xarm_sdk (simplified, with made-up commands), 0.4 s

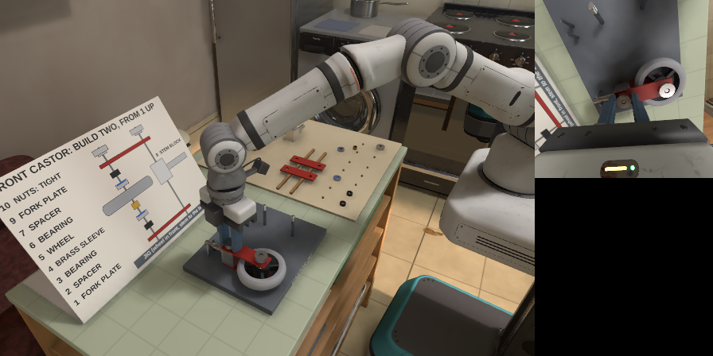R 486 566 880, 0 0 -100, -99 10 0, 27. Camera 87 975 1453, 48 -65 -59, -81 -59 -1
arm.set_servo_cartesian([486.3, 565.7, 879.6, 179.9, 0.1, -95.9])
arm.set_gripper_position(205)

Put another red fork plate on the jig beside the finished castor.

arm.set_servo_cartesian([487.3, 564.0, 887.3, 179.9, 0.1, -95.6])
arm.set_gripper_position(296)
